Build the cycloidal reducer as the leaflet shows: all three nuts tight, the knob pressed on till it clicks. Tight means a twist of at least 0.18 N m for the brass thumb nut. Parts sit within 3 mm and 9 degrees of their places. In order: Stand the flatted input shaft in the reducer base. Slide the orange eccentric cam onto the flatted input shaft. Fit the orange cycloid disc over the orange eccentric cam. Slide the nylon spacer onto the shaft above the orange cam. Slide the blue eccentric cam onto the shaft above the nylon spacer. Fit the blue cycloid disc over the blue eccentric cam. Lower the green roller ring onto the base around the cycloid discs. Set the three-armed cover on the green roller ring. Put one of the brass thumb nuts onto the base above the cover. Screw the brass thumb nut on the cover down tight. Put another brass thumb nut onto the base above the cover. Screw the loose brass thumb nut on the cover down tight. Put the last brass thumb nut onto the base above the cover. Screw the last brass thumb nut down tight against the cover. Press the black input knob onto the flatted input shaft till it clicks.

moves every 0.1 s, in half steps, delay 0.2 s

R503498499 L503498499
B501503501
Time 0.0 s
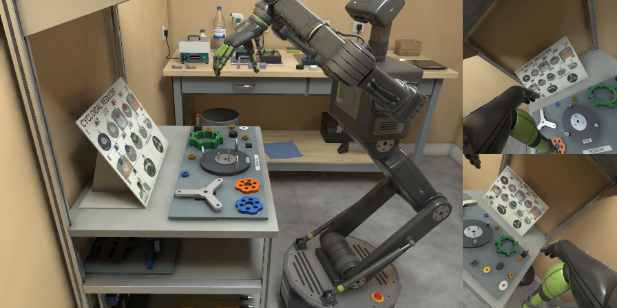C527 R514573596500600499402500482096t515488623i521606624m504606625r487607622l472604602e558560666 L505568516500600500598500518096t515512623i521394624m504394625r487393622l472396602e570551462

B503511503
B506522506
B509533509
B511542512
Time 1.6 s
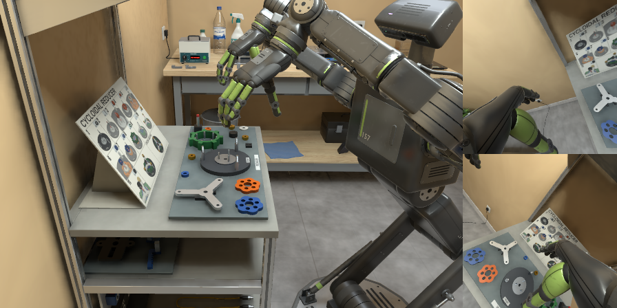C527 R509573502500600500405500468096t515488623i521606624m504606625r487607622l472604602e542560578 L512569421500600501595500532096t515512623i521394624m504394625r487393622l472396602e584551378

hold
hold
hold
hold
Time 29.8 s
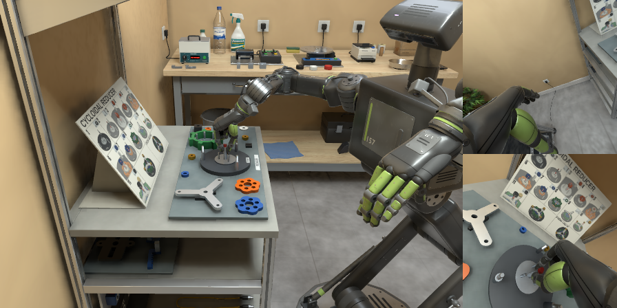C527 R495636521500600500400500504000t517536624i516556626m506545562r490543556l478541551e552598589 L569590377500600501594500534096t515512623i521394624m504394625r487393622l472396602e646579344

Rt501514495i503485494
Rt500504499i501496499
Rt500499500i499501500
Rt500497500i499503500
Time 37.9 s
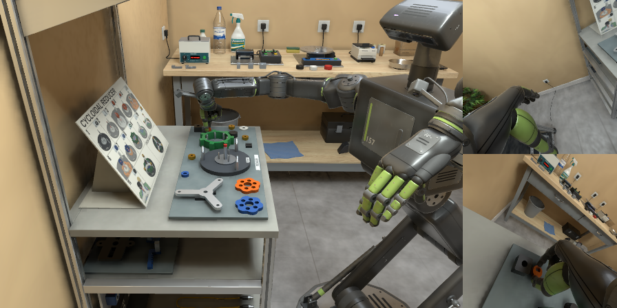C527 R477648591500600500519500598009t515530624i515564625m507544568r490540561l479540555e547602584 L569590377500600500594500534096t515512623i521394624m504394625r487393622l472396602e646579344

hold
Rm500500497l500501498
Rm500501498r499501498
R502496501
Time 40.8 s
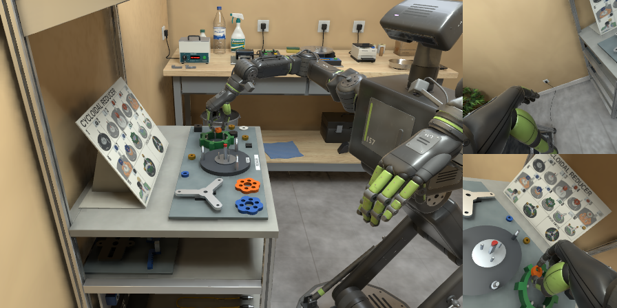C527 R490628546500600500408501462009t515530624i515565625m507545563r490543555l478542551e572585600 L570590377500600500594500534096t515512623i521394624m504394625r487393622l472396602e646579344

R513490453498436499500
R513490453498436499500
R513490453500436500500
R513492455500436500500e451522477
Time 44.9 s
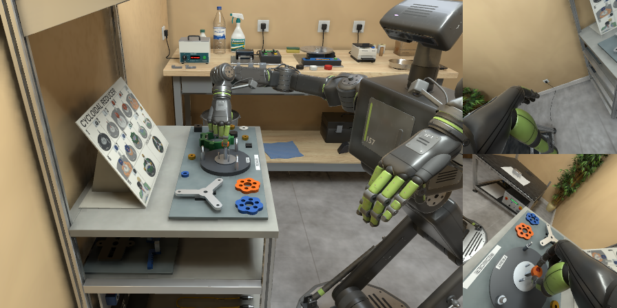C527 R496630522501600500494500400009t515530624i515565625m507545563r490543555l478542551e552597589 L569590377500600500594500534096t515512623i521394624m504394625r487393622l472396602e646579344

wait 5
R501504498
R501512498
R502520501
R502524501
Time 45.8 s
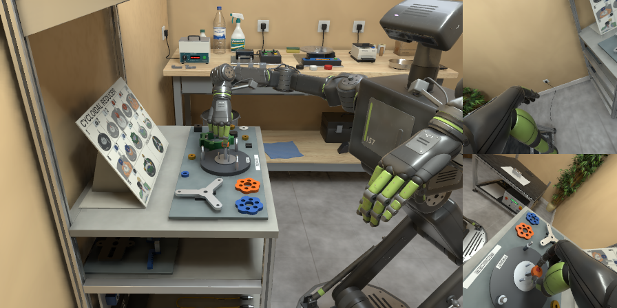C527 R496631522501600500494500400009t515530624i515565625m507545563r490543555l478542551e552597590 L569590377500600500594500534096t515512623i521394624m504394625r487393622l472396602e646579344

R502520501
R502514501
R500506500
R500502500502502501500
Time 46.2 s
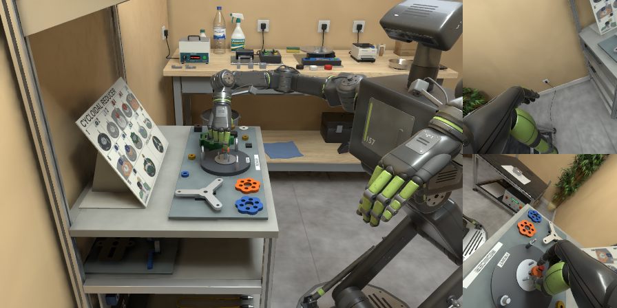C527 R496636522501600500494500400009t515530624i515565625m507545563r490543555l478542551e553598590 L569590377500600500594500534096t515512623i521394624m504394625r487393622l472396602e646579344

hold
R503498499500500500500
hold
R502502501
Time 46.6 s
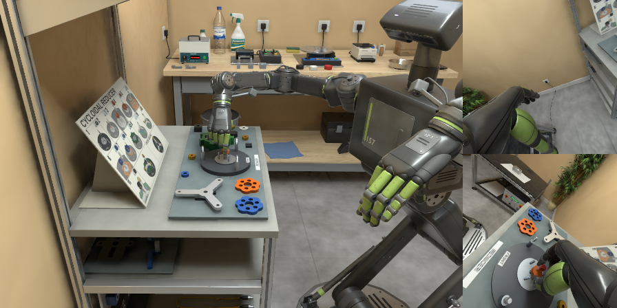C527 R496637522500600501493501400009t515530624i515565625m507545563r490543555l478542551e553598590 L569590377500600500594500534096t515512623i521394624m504394625r487393622l472396602e646579344

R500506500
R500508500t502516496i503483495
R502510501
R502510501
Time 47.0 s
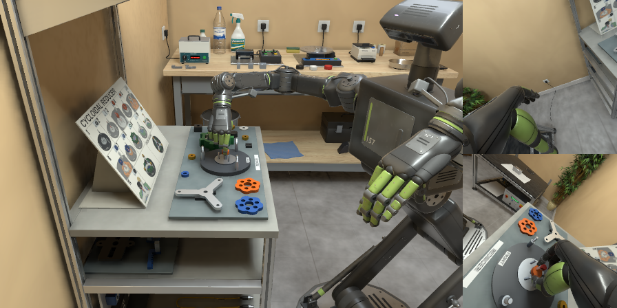C527 R496638522501600501494501400009t515530624i515565625m507545563r490543555l478542551e553598590 L569590377500600500594500534096t515512623i521394624m504394625r487393622l472396602e646579344

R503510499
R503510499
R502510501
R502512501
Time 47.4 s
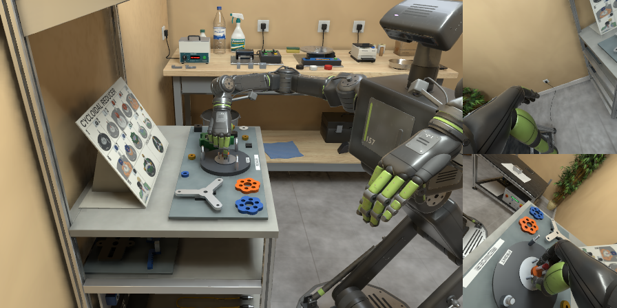C527 R496640522501600501494501400010t515530625i516564625m507545563r490543555l478542551e553599590 L569590377500600500594500534096t515512623i521394624m504394625r487393622l472396602e646579344

R502512501
R502506501t502514496i502486496
R502502501t502516495i502485495
Rt502517495i502484494
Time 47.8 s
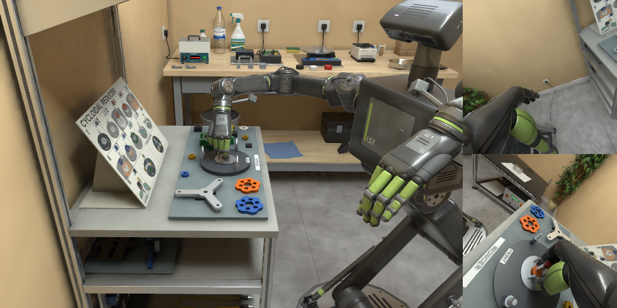C527 R496642522501600501494501400010t515530625i516564625m507545563r490543555l478542551e553599590 L569590377500600501594500534096t515512623i521394624m504394625r487393622l472396602e646579344

hold
Rt502513496i502488496
Rt501504499i501496499
Rt500499500i500501500
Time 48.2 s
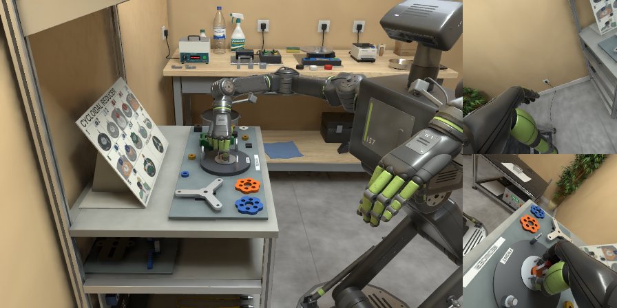C527 R496642522501600500494501400011t515529625i516565625m507545563r490543555l478542551e553599590 L569590377500600501594500534096t515512623i521394624m504394625r487393622l472396602e646579344

Rt500497500i500503500
Rt500495500i500505500
Rt500496500
hold
Rt500498500
R503498499i500502501
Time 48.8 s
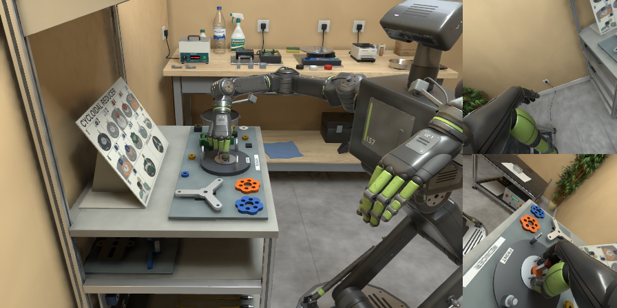C527 R496642522501600501494501400017t515525624i516568625m507545563r490543555l478542551e553599590 L569590377500600500594500534096t515512623i521394624m504394625r487393622l472396602e646579344

R503492499i500503501
R502480501
R500460500499500502500i500499500
R501446498i500498500
R503440499m500499504r500498504l501499503
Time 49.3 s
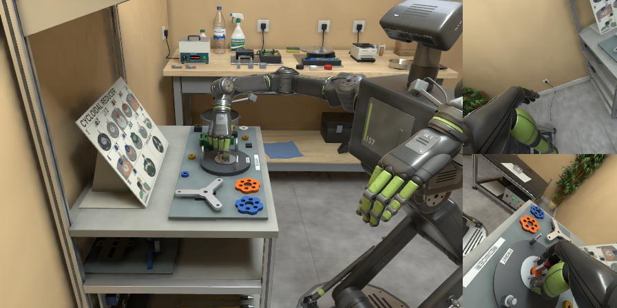C527 R496640522501600501494501400019t515524624i516571625m507545563r490543555l478542551e553599590 L569590377500600500594500534096t515512623i521394624m504394625r487393622l472396602e646579344

R500444500i499500500m500500506l500499503
R500456500m500500506r500498507l501498506
R501472498m500500506l500499503
R500486500m500499504r500500504l500500503
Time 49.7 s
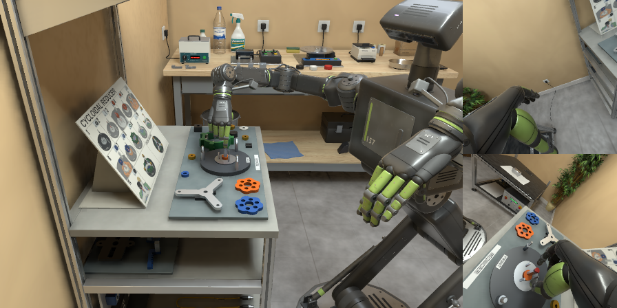C527 R496627522500600500494500400018t515524624i515569625m507544568r490541559l478541554e552597589 L569590377500600500594500534096t515512623i521394624m504394625r487393622l472396602e646579344

Rm499499503r500500502l500500502
Rm499500502r500500502
Rr500500502l501500501
Rl501500501
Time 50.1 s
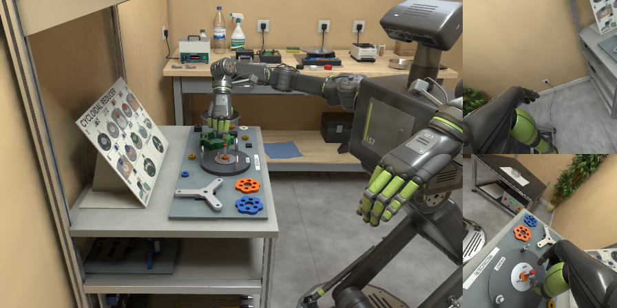C527 R496625522500600500494500400018t515524624i515570625m506543573r490540565l478540558e551597589 L569590377500600500594500534096t515512623i521394624m504394625r487393622l472396602e646579344

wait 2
Rt500499500i500502500m500500501
Rt500492502i501511502m500501510
R503498499t500479502i503522502m499515535
Rt500471499i506528499m498537547
Rt501474496i506520497m499557536
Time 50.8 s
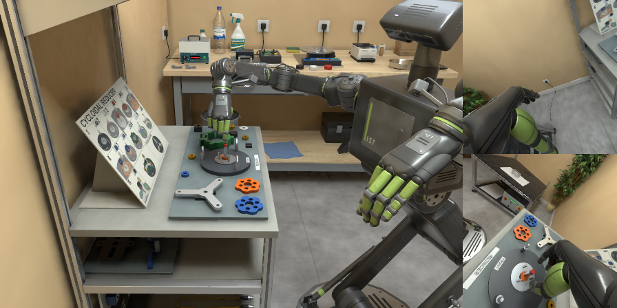C527 R496625522500600500494500400035t514514626i516583628m505545589r490541566l479540559e551597589 L569590377500600500594500534096t515512623i521394624m504394625r487393622l472396602e646579344

Rt501484497i505513497m502543515
Rm502526501
Rm501511499
hold
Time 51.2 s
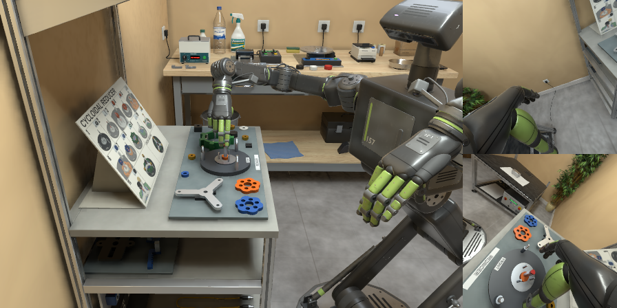C527 R496625522500600500494500400096t515488623i523605624m506601626r490541566l479540559e551597589 L569590377500600500594500534096t515512623i521394624m504394625r487393622l472396602e646579344

R502498496500502500500t499509501i501492501m500494500
R506496489500506500500m500494500
R513494475499514502500t500508501i500494500m500494500e504490505
R521496457499524502500t500502500i500499500m500499500
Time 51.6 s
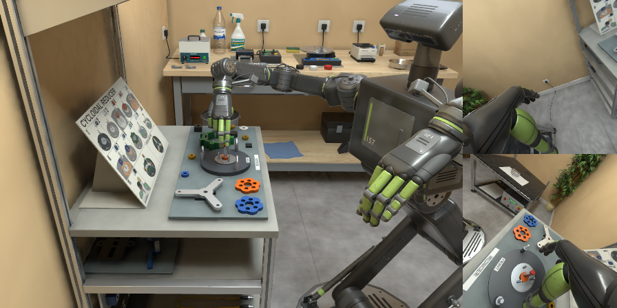C527 R496625521500600500492500400089t515495624i524598625m506601625r490541566l479540559e551597589 L569590377500600500594500534096t515512623i521394624m504394625r487393622l472396602e646579344

R528500438500532500500t500506501i500497501m500496501r500500499
R535504421500542500500t500501500i500498500m500496500r500499500
R539508412499546502500t500506501i500496500m500497500
R540510410499548502500t500499500i500502500m501500500
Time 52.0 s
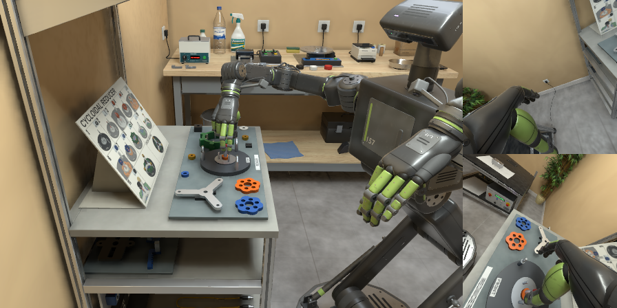C527 R502625508500600500468500405081t515500625i524595626m506596625r490540566l479540559e551596589 L570590377500600500594500534096t515512623i521394624m504394625r487393622l472396602e645579344

R537520418500544500500t500498500i500501500m501500500
R532536431500538500500
R525546448499530502500m500499500
R517552464497520501500
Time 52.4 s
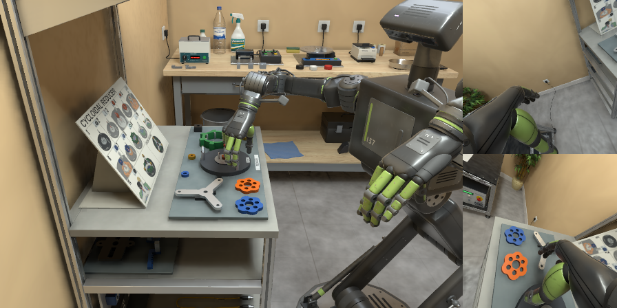C527 R510631490500600501439501420081t515499625i524595626m507596625r490540566l479540559e542600581 L570590377500600500594500534096t515512623i521394624m504394625r487393622l472396602e645579344

R510546481498512499500
R506530492500506500500
R503516499
hold
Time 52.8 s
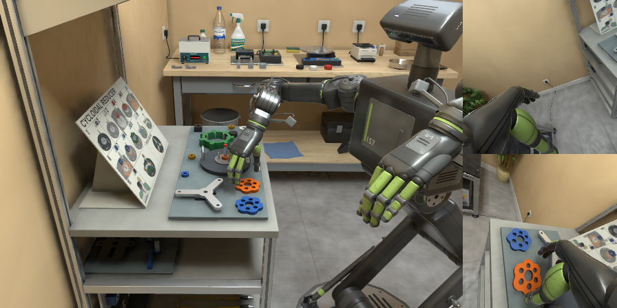C527 R512640484500600500431500427081t515499625i524595626m507595625r490540566l479540559e540606577 L569590377500600501594500534096t515512623i521394624m504394625r487393622l472396602e645579344

hold
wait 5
R502500501
R504504502
R506508501
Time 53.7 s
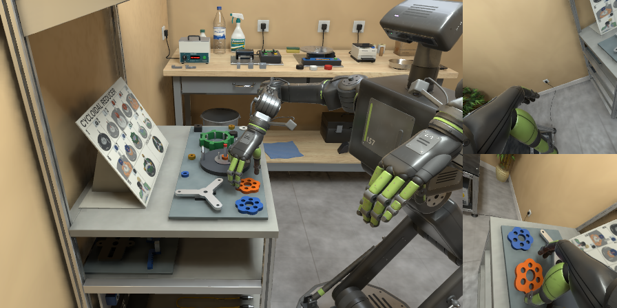C527 R512641484500600500431500427081t515499625i524595626m507595625r490540566l479540559e540606577 L569590377500600501594500534096t515512623i521394624m504394625r487393622l472396602e645579344

R508508502
R505508503
R504508502
R502508501
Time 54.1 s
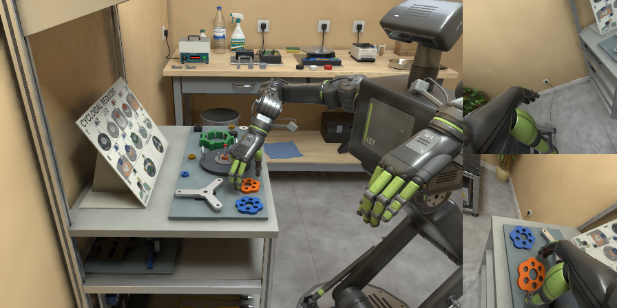C527 R513643484500600500431500427081t515499625i524595626m507595625r490540566l479540559e540607577 L569590377500600501594500534096t515512623i521394624m504394625r487393622l472396602e645579344

R502510501
R502510501
R502510501
R499508502
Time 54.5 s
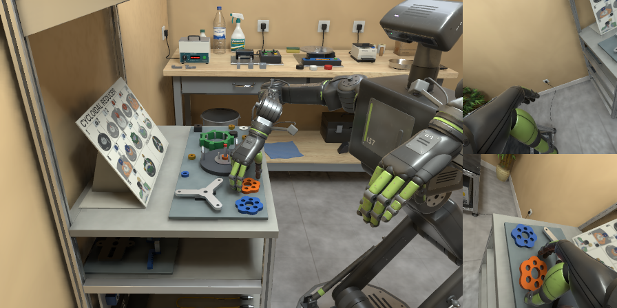C527 R514646484500600500431500427081t515499625i524595626m507595625r490540566l479540559e541608577 L569590377500600501594500534096t515512623i521394624m504394625r487393622l472396602e645579344

R499508502
R502508501
R502498501
hold
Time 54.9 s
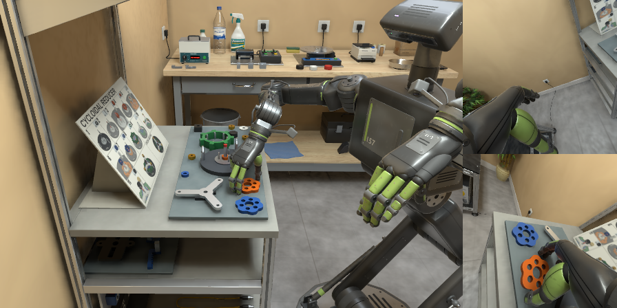C527 R513648484499600500431499427081t515499625i524595626m507595625r490540566l479540559e541608578 L570590377500600501594500534096t515512623i521394624m504394625r487393622l472396602e645579344

hold
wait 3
R504498502t500501500i500497500m500496500
Rt500503500i500496500m500495500
R503498504i500496500m500495500
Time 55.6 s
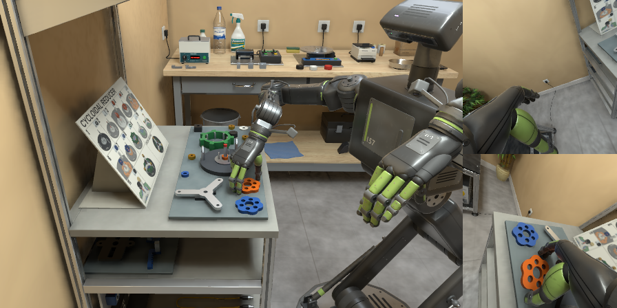C527 R513647484500600500431500427081t515499625i524595626m507595625r490540566l479540559e541608578 L569590377500600501594500534096t515512623i521394624m504394625r487393622l472396602e645579344

Rt500503500i500496500m500495500
Ri500496500m500495500
R502500501t500502500i500496500m500501500
Rt500502500i500496500m500502500
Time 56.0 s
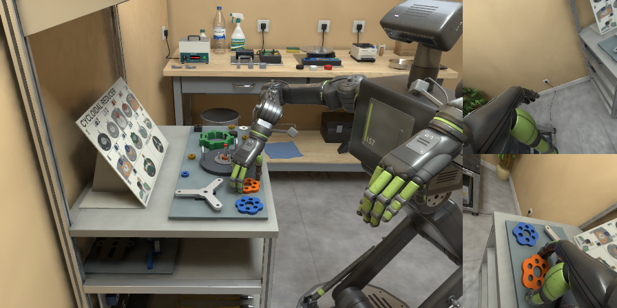C527 R514647485500600500431500427072t515502625i524590626m507589625r490540566l479540559e541608578 L569590377500600501594500534096t515512623i521394624m504394625r487393622l472396602e645579344

Rt500502500i500496500
Ri500501500
Rt500505500i500497500m500496500r500501500
Rt501519500i499490500m500489499r500501498l500500498
Rt502531497i499483499m499483498r500500497
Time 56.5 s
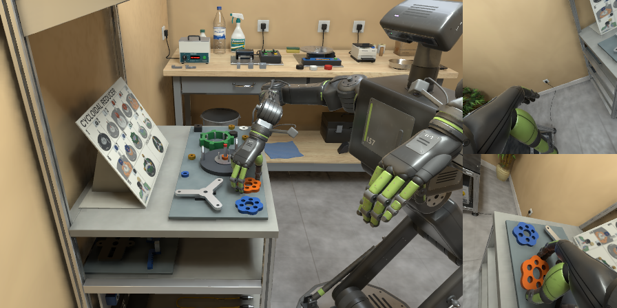C527 R514647485500600500431500427069t515504625i524587625m507589625r490540566l479540559e541608578 L569590377500600501594500534096t515512623i521394624m504394625r487393622l472396602e645579344

Rt502533495i499482498m499485497r500500497l501500497
Rt502534494i499481498m499484497r500500497
Rr500500497l501501498
Ri499481498r500500497l500500498
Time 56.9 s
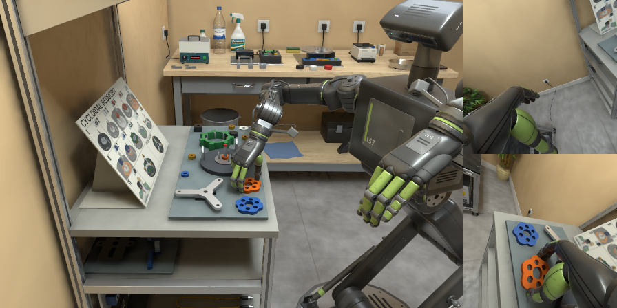C527 R514647485500600500431500427064t515507625i524586625m506585625r490540562l479540556e541608578 L569590377500600501594500534096t515512623i521394624m504394625r487393622l472396602e645579344

Rr500500497l500500498
hold
Rr500501497l500501498
hold
hold
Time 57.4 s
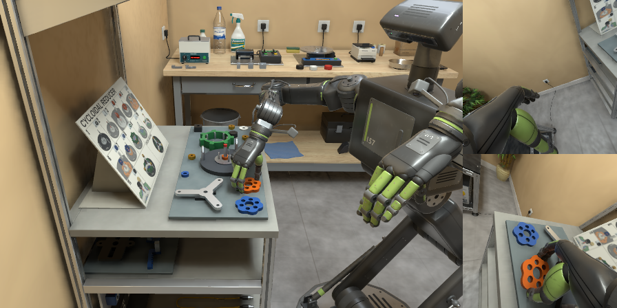C527 R514647485500600500431500427064t515507625i524586625m506585625r490540559l479540553e541608578 L569590377500600501594500534096t515512623i521394624m504394625r487393622l472396602e645579344

R500490500t503534495r499501499l500501499
R502480501
R501464503
R496450507r500502499
